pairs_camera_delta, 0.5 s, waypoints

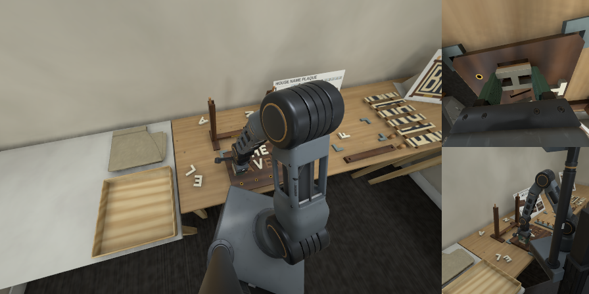R 85 103 744, 0 49 87, -23 -85 48, 55. Base. Head 17 60. Camera 1497, 0 -50 -87

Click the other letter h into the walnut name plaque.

position x=-1 y=+3 z=+4 rotation rx=-0.6 ry=+0.1 rz=-0.3 grip=-10 | base forward=+0 left=+0 turn_left=+0.0
